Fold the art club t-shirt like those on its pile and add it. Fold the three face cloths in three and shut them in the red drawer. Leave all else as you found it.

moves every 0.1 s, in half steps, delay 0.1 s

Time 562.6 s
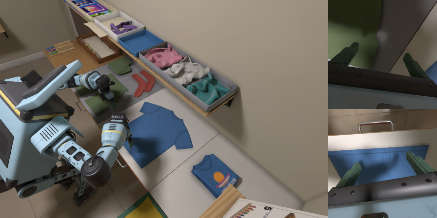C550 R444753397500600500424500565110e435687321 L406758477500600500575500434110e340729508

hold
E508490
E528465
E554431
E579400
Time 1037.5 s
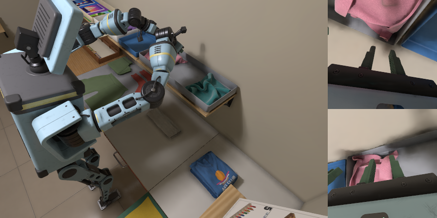C550 R525648488542567561567522429034e489640383 L500648518568567529444523579034e390639505

R506508499502498504500 L504504501496492499500
R513514499502496508496 L511508502489486498500
R519520496504494512500 L515514503483478496500
R521526497506492513500 L516518501482472495500
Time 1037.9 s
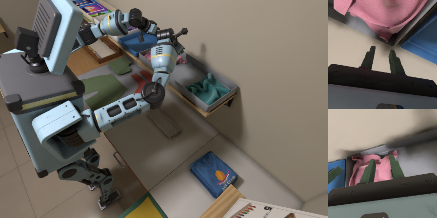C550 R526650487540568562567525430033e490641383 L501649518567567531439526575034e392639503

R524530497506492513500 L516518501482470495500
R525528495506492513500 L517516504480470494500
R525528495506492513500 L517516504480470494500
R522528495504492512500 L516518501480470494500
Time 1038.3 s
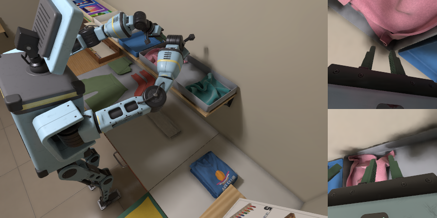C550 R531656487529569567568534435030e491645382 L505653519563570535426538556034e397640498

R521530497504492512500 L517518499480470494500
R522528495506494513500 L516518501482472495500
R519524496504494512500 L513514502483476496500
R515518495503494509500 L509510501488482497500
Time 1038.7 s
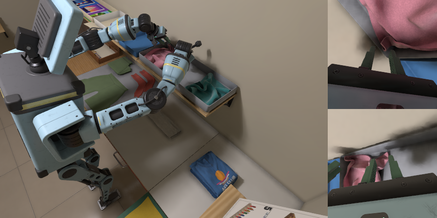C550 R536662486518569571568543440030e491648383 L508657519558573537418548532034e403640491

R506510499 L504504501494490498500
L501502503498496499500
hold
R500500500
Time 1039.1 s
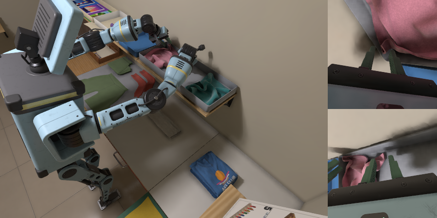C550 R538665485513568572567547443030e490649384 L510659520555574538417551521034e406639487

hold
R501502503 L503504499
R501506506 L503508502
R501508510 L503510502
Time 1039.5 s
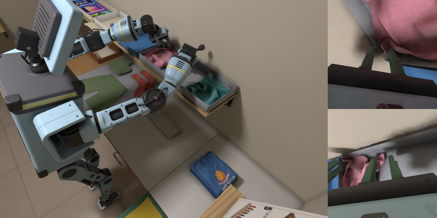C550 R538665486514568572567547443030e490649384 L510659520555574538417551521034e406639487

R501508510 L503510502
R499506509 L503510502
R500506507 L503510502
R502508508 L503510502
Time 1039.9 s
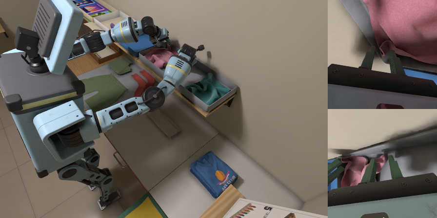C550 R538667487514568572567547443030e489649386 L511661520556574538417551522034e406640487

R501508510 L505510503
R501506510 L505510503
R499506509 L504510501
R502506508 L504510501
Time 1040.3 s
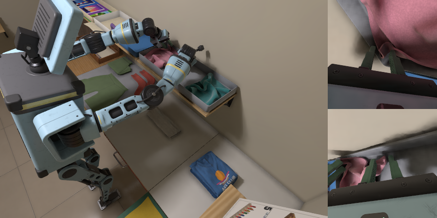C550 R538668490513568572567547443030e487649389 L512664521556574538417551521034e407641485

R502508508 L503510502
R502506508 L505510503
R500506507 L502508504
hold
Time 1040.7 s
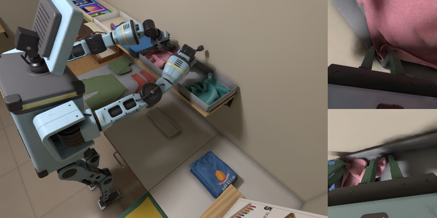C550 R538670491514568572567547443030e485648391 L512666521555574538417551522034e408641484

L502502501
L502500501
hold
hold
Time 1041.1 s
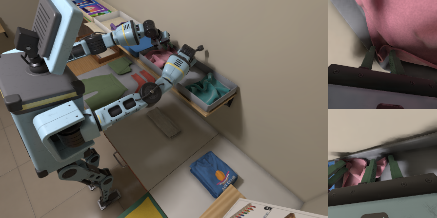C550 R538670491514568572567547443030e485648392 L513666521556574538417551522034e408641483

hold
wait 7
R499504502494502498500 L500500500498500499495
R499506502488504492500 L502500501498500499488
R497506501485506490500 L501502503
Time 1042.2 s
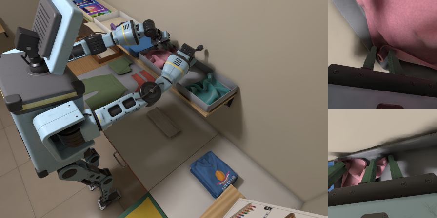C550 R538670491515570570567544441030e485648392 L513666521556574537417552521022e408641484

R498506499483506489500 L500502500500500500494
R497506498482506488500 L500504500
R497506498483506489500 L502504504
R497504501485506490500 L504506505
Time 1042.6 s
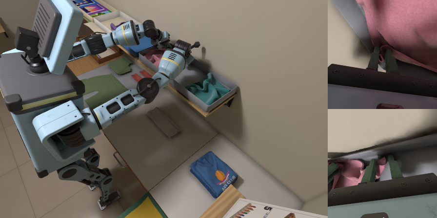C550 R538671491525576560568530433030e483645395 L512667522556574537417552521016e408642484

R498504499487506491500 L506506502
R498502499493504493500
L502502501
hold
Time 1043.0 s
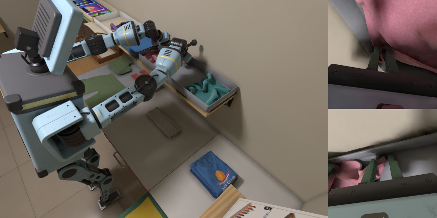C550 R537671491532579553567521429030e480644398 L513668522556574537417552521016e409641481

hold
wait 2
R500502500
R500504500
R502506501
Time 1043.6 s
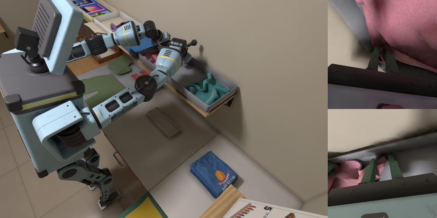C550 R537671491532578553567521429030e481644397 L513668522556574537417552521016e410641481

hold
R502508501
R500508500499500502500
hold
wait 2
